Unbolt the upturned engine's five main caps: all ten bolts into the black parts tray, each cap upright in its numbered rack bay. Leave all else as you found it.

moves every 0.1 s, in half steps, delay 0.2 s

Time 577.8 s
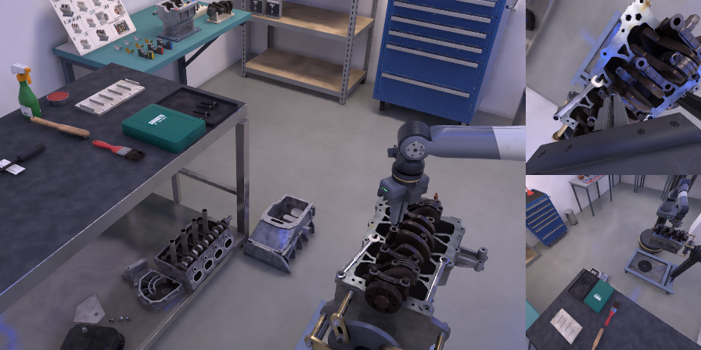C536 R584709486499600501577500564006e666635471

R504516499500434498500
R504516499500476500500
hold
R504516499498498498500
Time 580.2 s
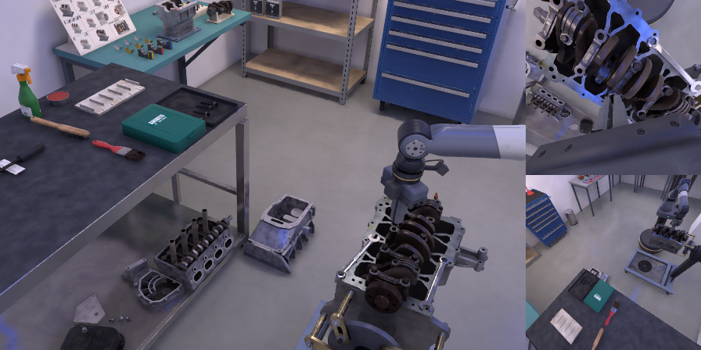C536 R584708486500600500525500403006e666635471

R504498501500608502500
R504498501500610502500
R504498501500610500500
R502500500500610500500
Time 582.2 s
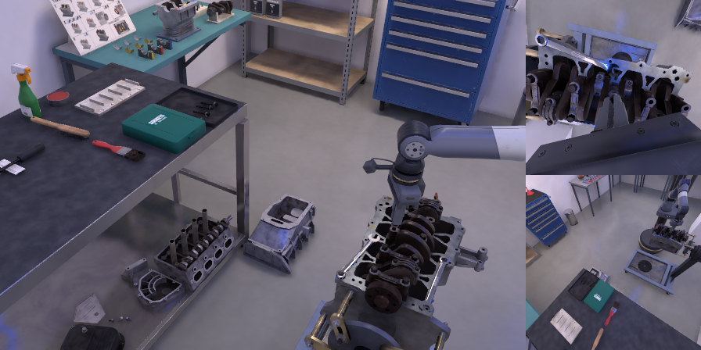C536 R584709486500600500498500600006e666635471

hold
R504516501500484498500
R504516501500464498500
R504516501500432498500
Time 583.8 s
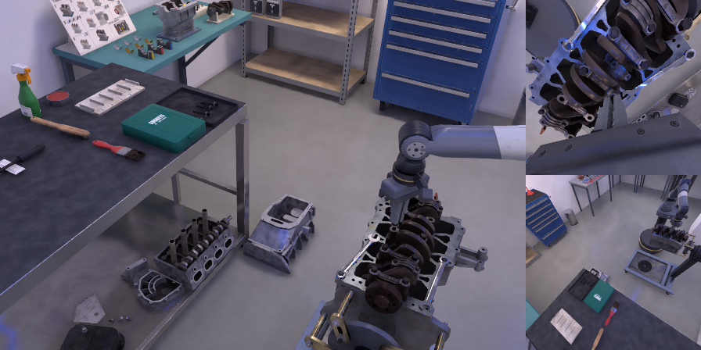C536 R584709486499600501427500431005e666634471

R502516498500388498500
R502516498500390498500
R502516498500386498500
R502516498500386498500
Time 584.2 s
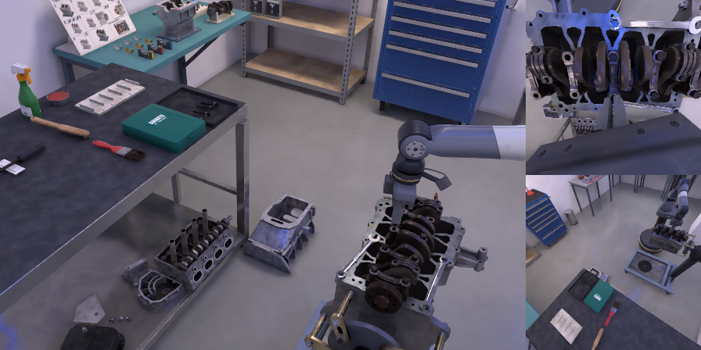C536 R584709486499600500500500400005e666635471

R504514499500390498500
R504516499500388498500
R504516499500386498500
R504516499500388498500
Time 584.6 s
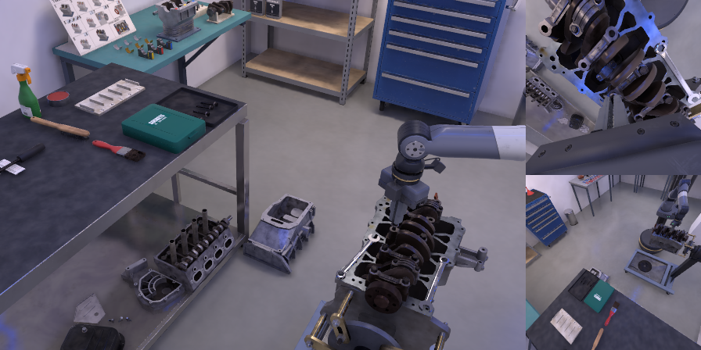C536 R584709486499600500574501432005e666635471

R504516499500388498500
R504516501500390498500
R504516501500388498500
R504516501500386498500
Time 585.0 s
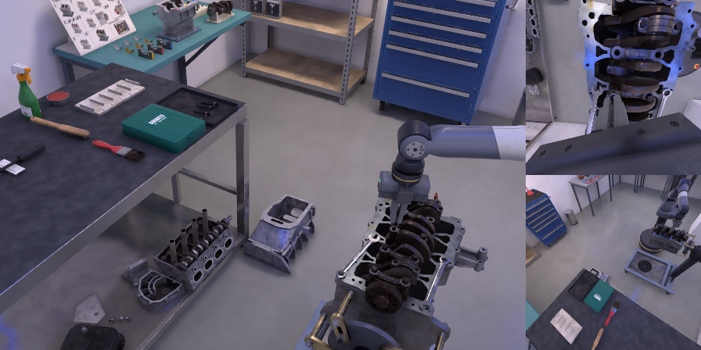C536 R584709486499600500600500507005e666635471

R504516501500390498500
R504516501500390498500
R504516501498394500500
R504516501498434500500
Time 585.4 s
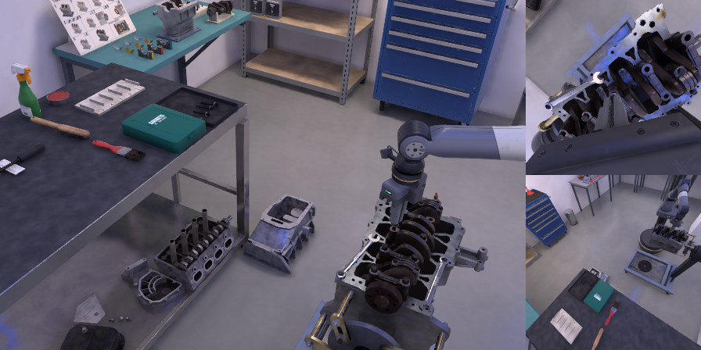C536 R584709486500600501563500578005e666635471

R504518501500474498500
R504518501500494498500
hold
hold
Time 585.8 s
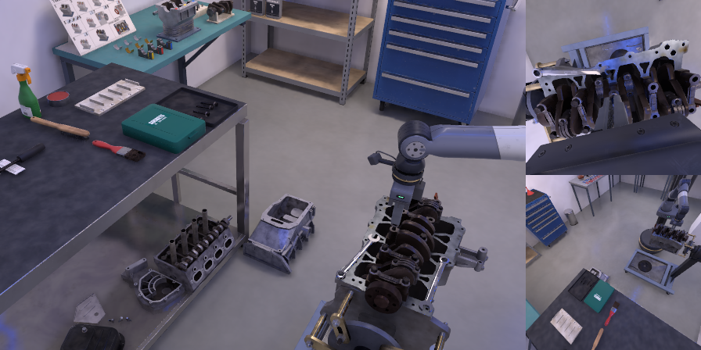C536 R584709486499600500537500593006e666635471

R504504501
R504494501500502498500
R504492501500514500500
R504492501500532502500
R504496501500566500500
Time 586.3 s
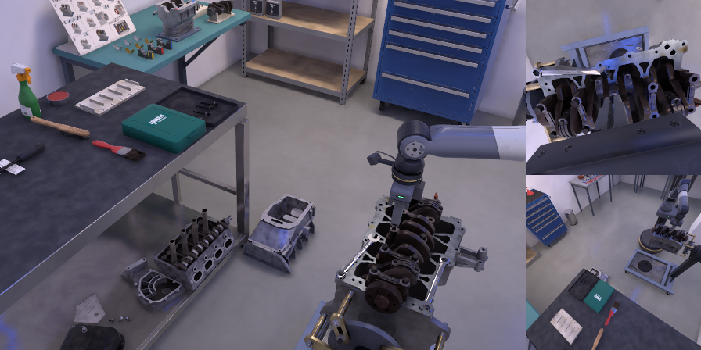C536 R584708486500600500539499592006e666635471

R502498500500594500500
R502500500500608500500
R502498500500610500500
R502496500500610500500
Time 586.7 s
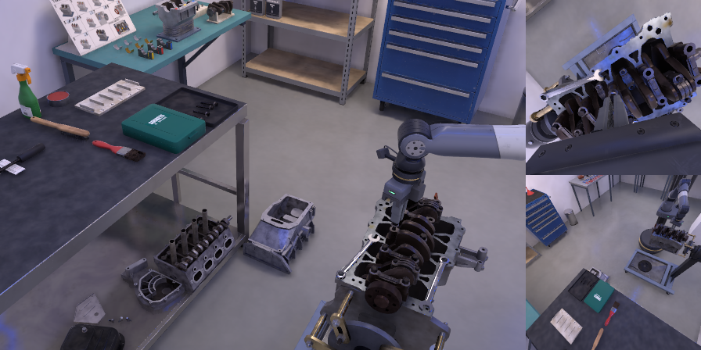C536 R584708486500600500587500549006e666634471

R502496500500608500500
R504498501500610500500
R504498501500610500500
R504498501500610502500
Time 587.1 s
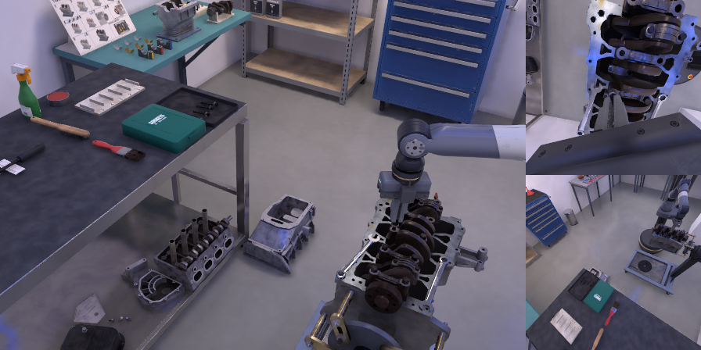C536 R584708486500600500598500480006e666635471

R502498502500608502500
R502498502500608500500
R502500500500610500500
R502498498500610500500
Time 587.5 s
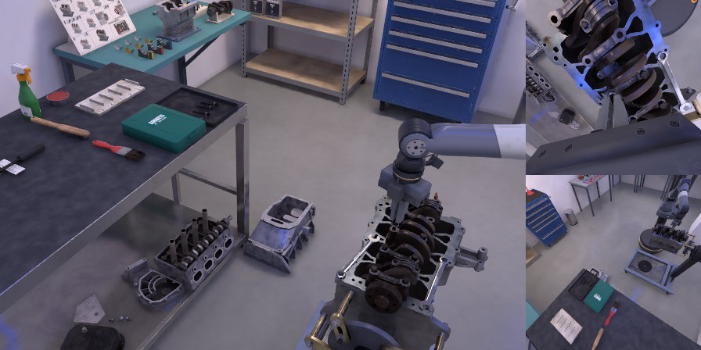C536 R584708486500600500543500410006e666634471

R504498501500610500500
R504498501500610500500
R502498500500610500500
R502498500500610500500
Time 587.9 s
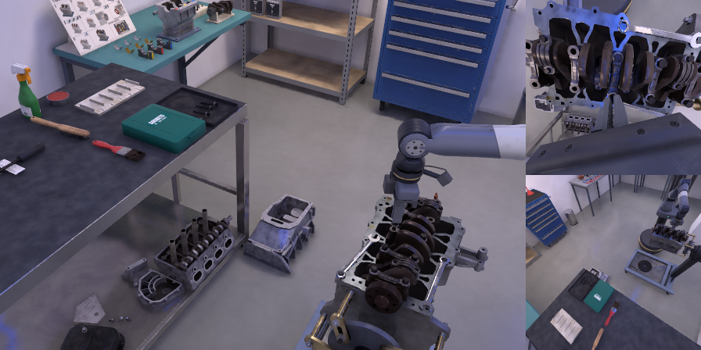C536 R584708486500600500464500407006e666634471

R502500500500608500500
R504498501500610502500
R504498501500610502500
R504498501500608500500
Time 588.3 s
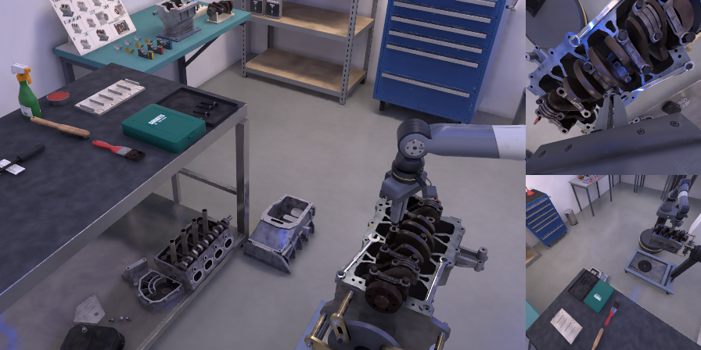C536 R584708486500600500407500463006e666635471

R502498500500608500500
R502498502500608500500
R504498503500612500500
R504498501500610500500
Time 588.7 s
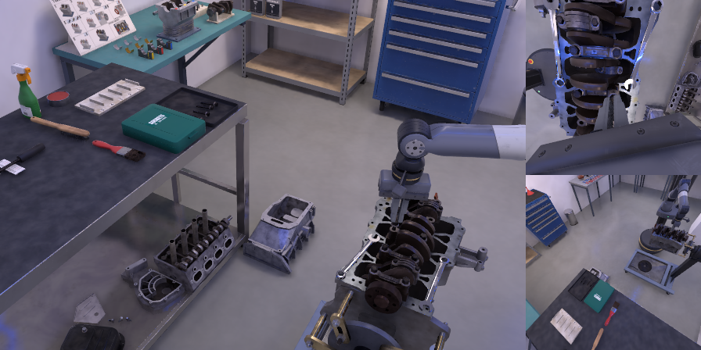C536 R584708486500600500410500543006e666635471

R504498501500608502500
R502498500500610502500
R502498500500602500500
R504502501500562500500
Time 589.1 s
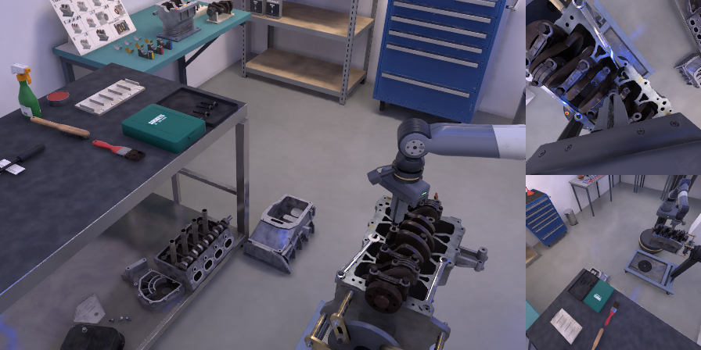C536 R584708486500600500460500592006e667634471

R504508501500524500500
R502512500
R502514500
R502514500
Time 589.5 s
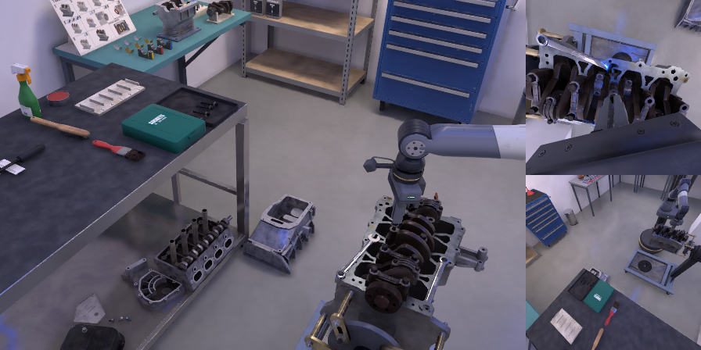C536 R584709486500600500498500600006e666635471

hold
hold
R502516500500482498500
R502516500500462498500
R502514500500432500500
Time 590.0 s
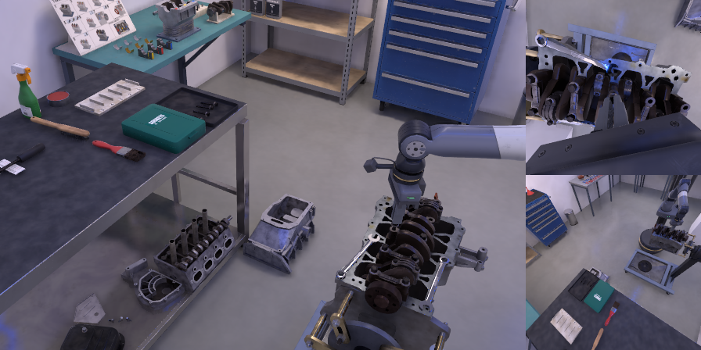C536 R584709486500600500497500600006e666635471

R502514500500406500500
R502514500500392498500
R502516500500388498500
R502516500500388498500
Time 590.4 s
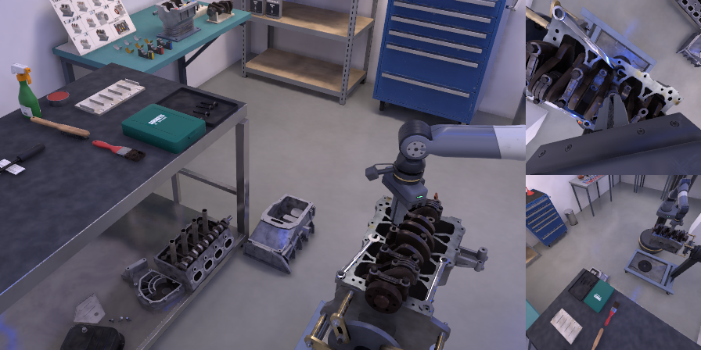C536 R584709486500600500436499577006e666635471

R502516500500388500500
R502516500500390500500
R502516498500390498500
R502516498500388498500
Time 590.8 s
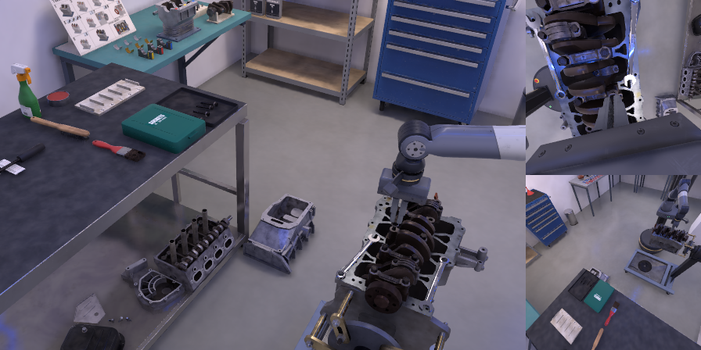C536 R584709486499600500401499517006e666634471

R502516498498388498500
R502516498498388498500
R502516498500386498500
R502516498500388500500
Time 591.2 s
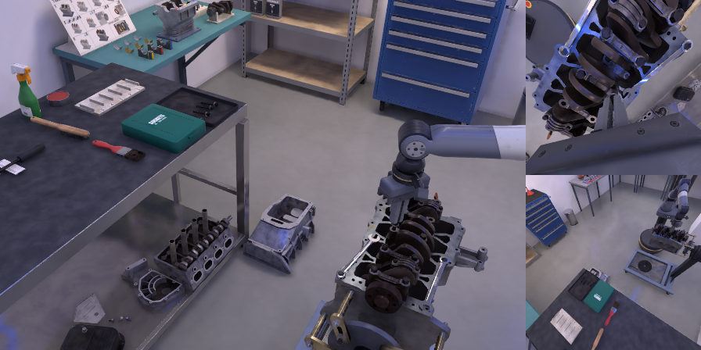C536 R584709486500600500420500439006e666635471

R504516499500390498500
R504516499500388498500
R504516499500388498500
R504516499500388498500
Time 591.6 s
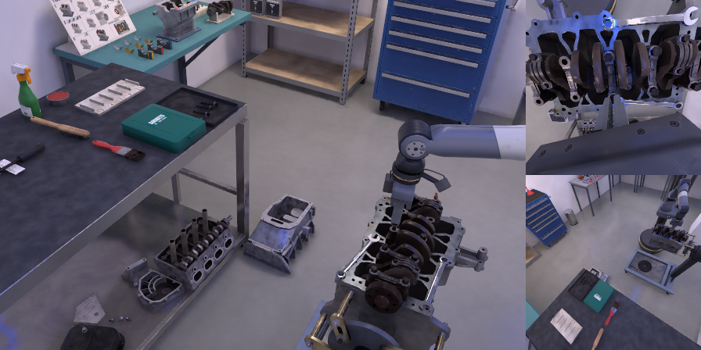C536 R584709486499600501491501400006e666635471

R504516501500388498500
R504516501500388498500
R504516501500388498500
R504516501500388498500
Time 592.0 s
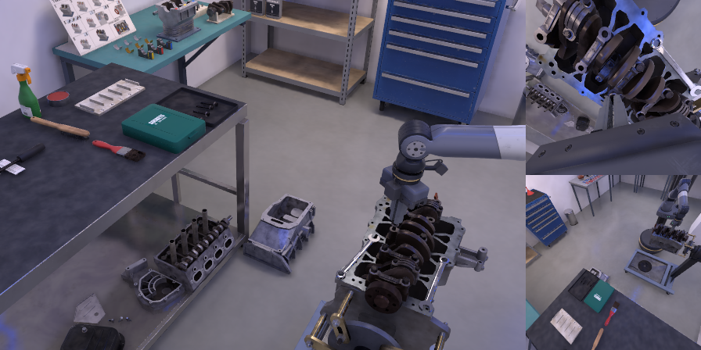C536 R584709486499600500566501425006e666634471

R502516500500388498500
R502516500500388498500
R502516500500386498500
R502516502500388500500
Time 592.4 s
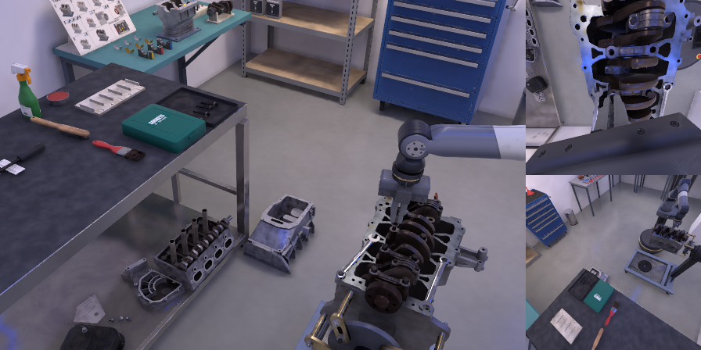C536 R584709486500600500600500497006e666635471

R504516503500388500500
R502516502500388500500
R502516500500396498500
R502516500500432498500
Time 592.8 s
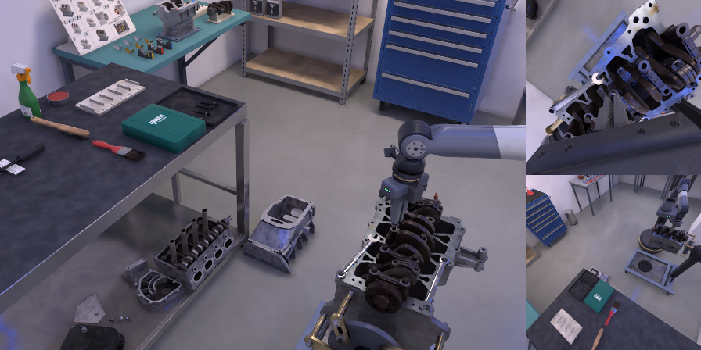C536 R584709486499600500570500571006e666635471

hold
R502516500500494500500
hold
hold
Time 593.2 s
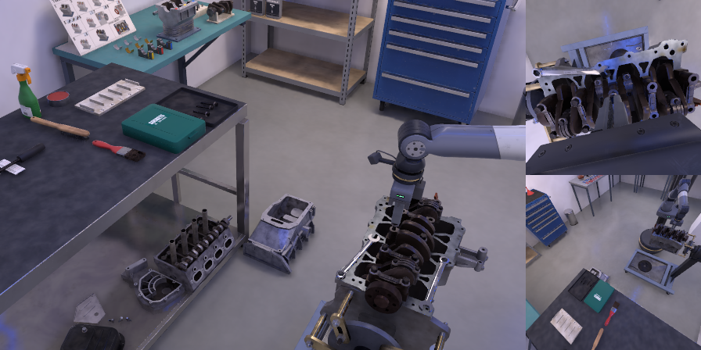C536 R584709486500600500538500593006e666635471

R502502500
R502490500498502498516
R502484500500516500500
R502484500500534500500
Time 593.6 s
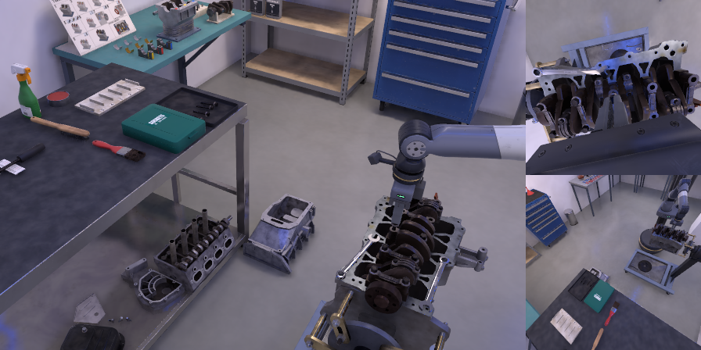C536 R584708486500600500538500593007e666635471

R502492500500564500500
R502498502500594500500
R504498501500606500500
R504498501500608500500
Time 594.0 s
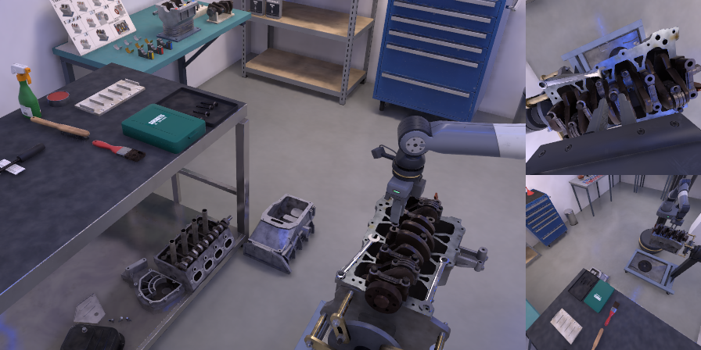C536 R584706486500600500568500573022e666635471

R502498500500610500500
R502498500500608500500
R504500501500608500500
R504500501502610500500
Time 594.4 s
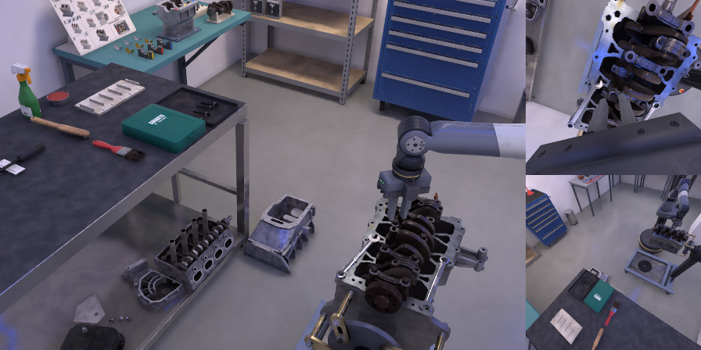C536 R584706486500600500600500501022e666635471

R504498501500610500500
R502498500500610500500
R502498500500610500500
R502498498500608500500
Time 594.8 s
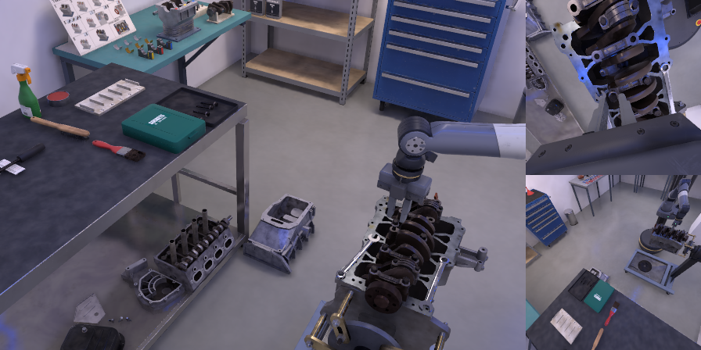C536 R584706486500600500561500421022e666634471

R502498500500608500500
R502498500500610500500
R504498501500610500500
R504498501500610502500
